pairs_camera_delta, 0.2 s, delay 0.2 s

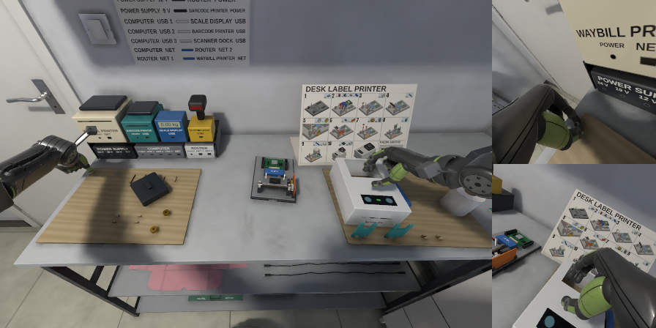R 352 31 559, -26 52 81, -8 -85 52, 29, tips 15 25 125, 23 69 125, 6 69 125, -10 40 66, -22 39 59. L -584 22 752, 6 57 82, 87 38 -33, 0, tips 15 -35 124, 16 -55 125, 6 -44 67, -9 -40 59, -21 -39 53. Base. Head 0 44. Camera 1381, 0 -72 -69

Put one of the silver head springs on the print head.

R: position x=+0 y=+0 z=+0 thumb thumb_x=+0 thumb_y=+0 thumb_z=+0 index index_x=+0 index_y=+0 index_z=+0 middle middle_x=+0 middle_y=-1 middle_z=+0 ring ring_x=+0 ring_y=+0 ring_z=+0 little little_x=+0 little_y=+0 little_z=+0 | L: position x=+27 y=-27 z=-29 rotation rx=+0.0 ry=+0.7 rz=+0.6 grip=+1 thumb thumb_x=+0 thumb_y=-5 thumb_z=-2 index index_x=+1 index_y=+6 index_z=-2 middle middle_x=+0 middle_y=-1 middle_z=-3 ring ring_x=-1 ring_y=-3 ring_z=-2 little little_x=+0 little_y=-1 little_z=-1 | base forward=+0 left=+0 turn_left=+0.0 | head pan=+0.2 tilt=+0.0
